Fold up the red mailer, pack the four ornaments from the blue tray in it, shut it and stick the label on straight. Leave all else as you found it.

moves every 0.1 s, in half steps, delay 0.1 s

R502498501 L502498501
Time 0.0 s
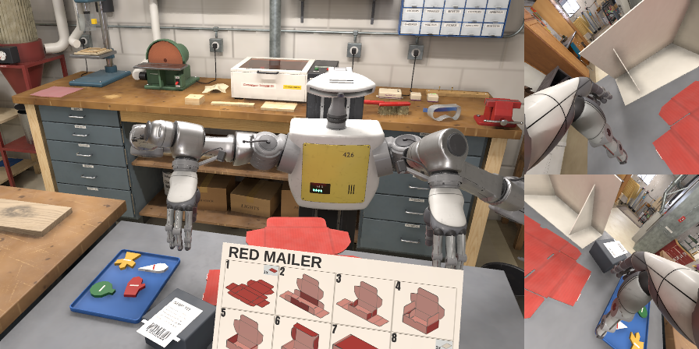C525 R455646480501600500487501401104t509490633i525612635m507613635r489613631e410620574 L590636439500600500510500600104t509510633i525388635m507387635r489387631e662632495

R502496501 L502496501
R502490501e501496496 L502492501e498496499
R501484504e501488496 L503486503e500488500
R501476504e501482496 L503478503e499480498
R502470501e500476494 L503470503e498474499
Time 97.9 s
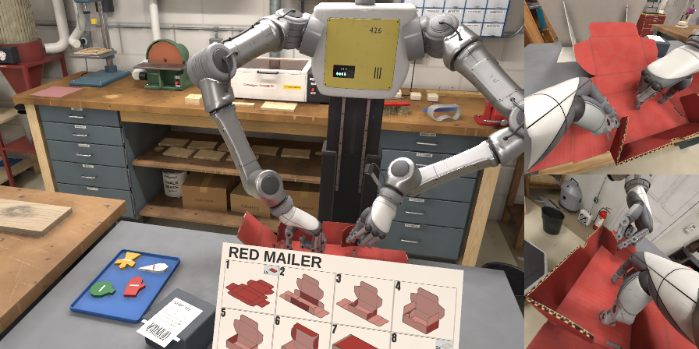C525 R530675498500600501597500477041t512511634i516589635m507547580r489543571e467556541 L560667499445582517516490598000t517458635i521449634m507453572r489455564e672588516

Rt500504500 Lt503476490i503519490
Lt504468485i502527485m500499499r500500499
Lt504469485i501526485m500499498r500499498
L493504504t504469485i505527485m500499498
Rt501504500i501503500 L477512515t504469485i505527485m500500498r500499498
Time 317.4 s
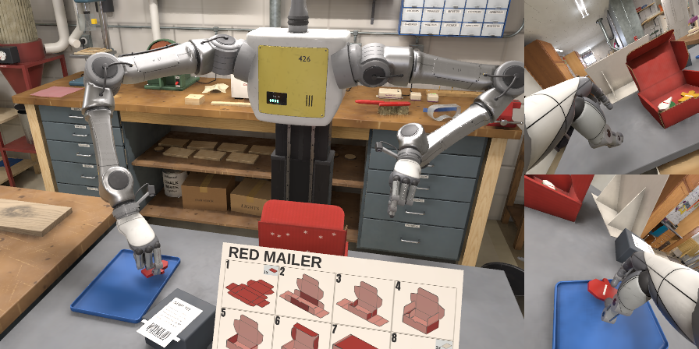C525 R430670473502600499558498419014t516529622i518571624m507548568r489546561e389565557 L584641497474589463518542589034t513484634i516414636m507453581r489456572e678573565

R515492510500502500500
R535484519500506500500
R553480527500512500500
R565480532500514500500
R570480534502516499500
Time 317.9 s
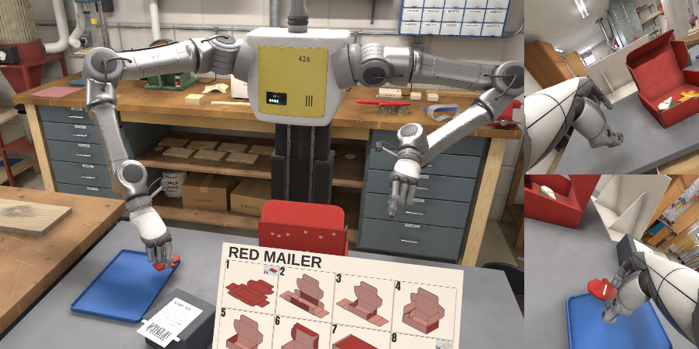C525 R438667477502600499553498415014t516529622i518571624m507548568r489546561e389561557 L584641497474589463518542589034t513484634i516414636m507453581r489456572e678573565

R567482533502516499500
R565484534501516502500
R565482534501516502500
R567480533500516500500
R569480533502516499500e528490467
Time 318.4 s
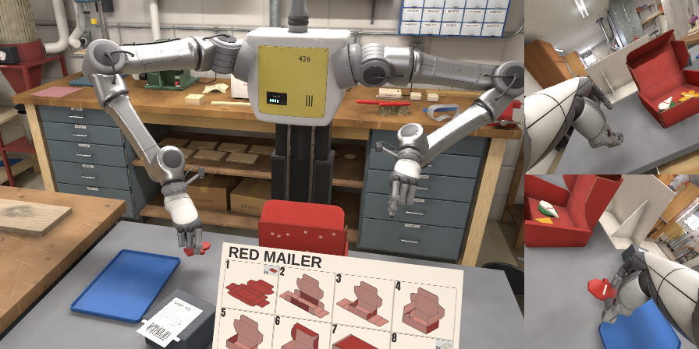C525 R457662486501600499539499408014t516529622i518571624m507548568r489546561e392556553 L584641497474589463518542589034t513484634i516414636m507453581r489456572e678573565

R567478533502516499500e530484465
R565476534500516500500e533488464
R565476534500516500500
R567476531501514502500
R566476529501514502500
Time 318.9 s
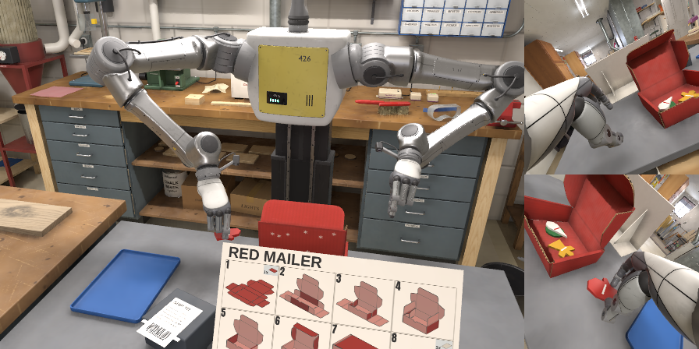C525 R475657494502600500524499403014t516529622i518570624m507548568r489546561e399553545 L584641497474589463518542589034t513484634i516414636m507453581r489456572e678573565

R568480527500514500500t500507498m500501499
R570488512502510499500t500507498e557502451
R571496493502506499500t500507498e568502448
R572500484500504500500t500507498e569504450
R573500486500504500500t500507498
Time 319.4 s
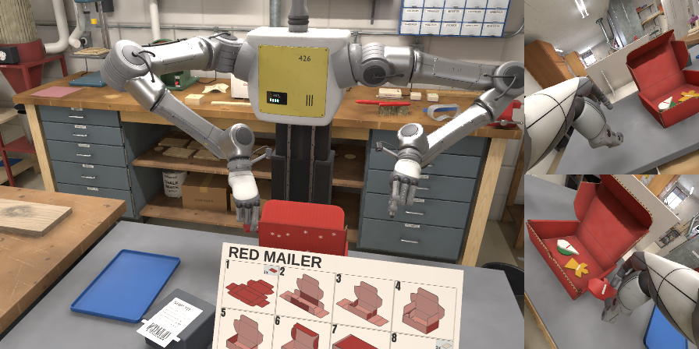C525 R494654496501600501514500401014t516529622i518570624m507549567r489546561e413553532 L584641497474589463518542589034t513484634i516414636m507453581r489456572e678573565

R574500490498504501500t500507498
R572504490498504501500t500507498i501493497e575516463
R561512475t500507498
R546522458500500500500t500507498
R523540456t500507498
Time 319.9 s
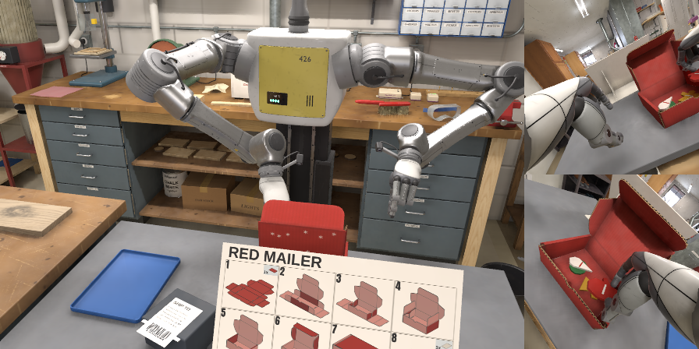C525 R513656490501600500511500401014t516529622i518570624m507549567r489546561e432557522 L584641497474589463518542589034t513484634i516414636m507453581r489456572e678573565

R502554464t500507498e515546496
R495560481t500507498e508552500
R495558495t500507498e510550499
R498548501t500507498
R498532501t500507498
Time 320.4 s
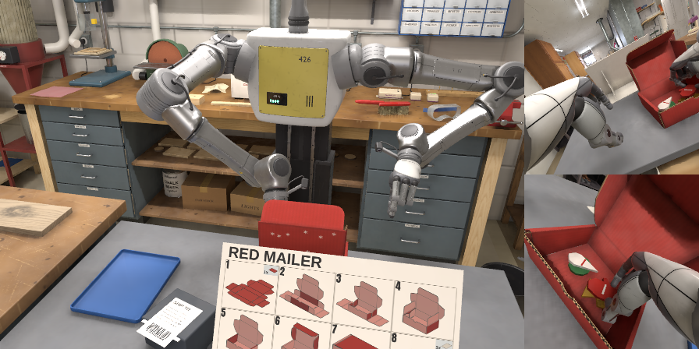C525 R515669483501600501511501401014t516529622i518570624m507549567r489546561e437568520 L584641497474589463518542589034t513484634i516414636m507453581r489456572e678573565

R498516501t500507498
Rt500507498
Rt500507498
Rt500507498
Rt500508498i502491497m500500501
R499500502t500512497i502488495
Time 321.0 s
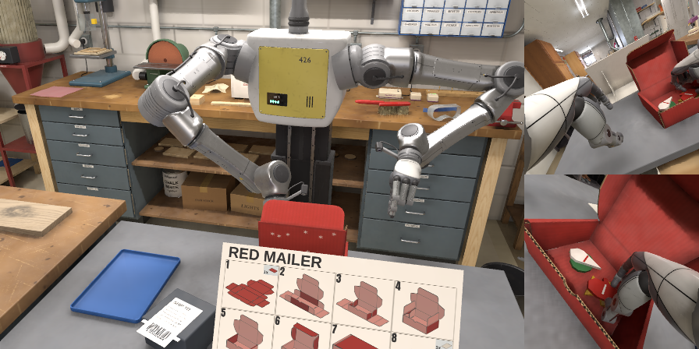C525 R515674483501600500512500401014t516529622i518570624m507549567r489546561e438573520 L584641497474589463518542589034t513484634i516414636m507453581r489456572e678573565

Rt500509498i501490497
Rt500503499i500497499m500500499
Rt500500499i500501500m500500499
Rt500499500
Rt500498500i500502500
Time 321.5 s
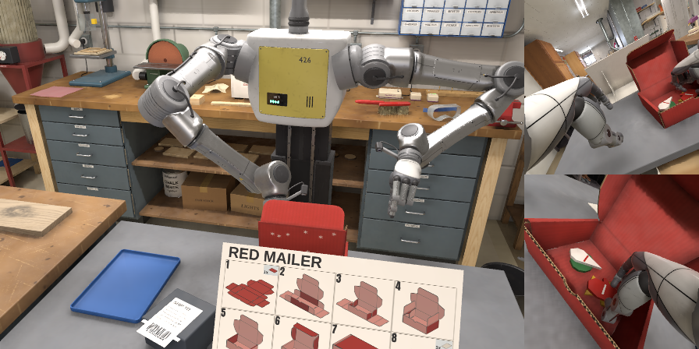C525 R515674483501600500512500401014t516529622i518570624m507549567r489546561e438573520 L584641497474589463518542589034t513484634i516414636m507453581r489456572e678573565

Rt500497500i500504500m500499502r500499502
Rt499494500i499507500m500499506r500498505
Rt499494500i499507499m500499506r500498507
Rm500500507r500499506
Ri500502500m500500506r500500505
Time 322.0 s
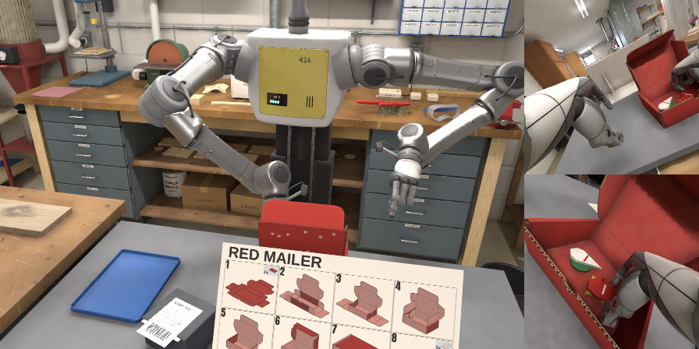C525 R515674483501600500512500401022t515524622i517576624m507548571r489544564e438573520 L584641497474589463518542589034t513484634i516414636m507453581r489456572e678573565

Rm500500505r500500503
Rm500499503
R497492503
R495464504m500500501r500500501
R493434506e491444498
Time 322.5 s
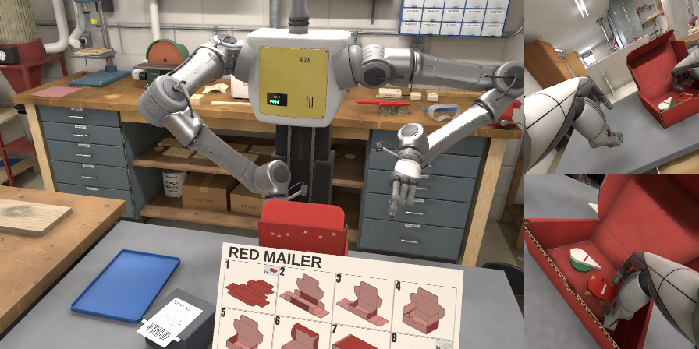C525 R515674483501600500512500401026t515521622i517580624m507547580r489544571e437572520 L584641497474589463518542589034t513484634i516414636m507453581r489456572e678573565

R493418521e489432499
R490420538e483432505
R468444550e463454515
R442468554e447472525
R423486542e429482534
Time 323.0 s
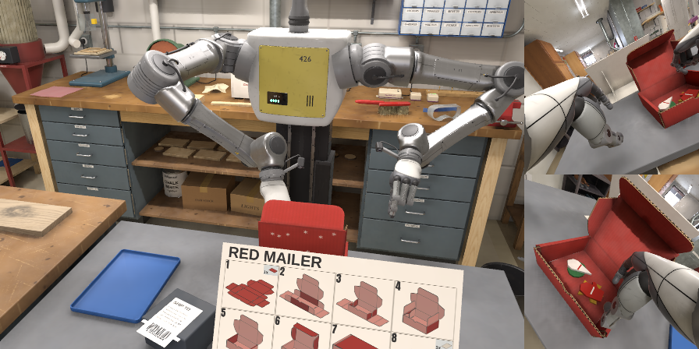C525 R513656488501600500512500401026t515521622i517580624m507547580r489544571e431557522 L584641497474589463518542589034t513484634i516414636m507453581r489456572e678573565

R410494527e427488543
R408500521e426488548
R417502523e430492548
R449500516
R481500507
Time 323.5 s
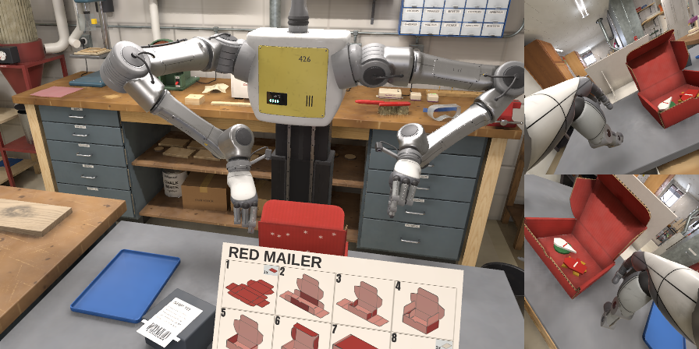C525 R489654498501600500512500401026t515521622i517580624m507547580r489544572e411554534 L584641497474589463518542589034t513484634i516414636m507453581r489456572e678573565

hold
hold
hold
R499490502 L497490503
R499478502e502480499 L497476503e499480498
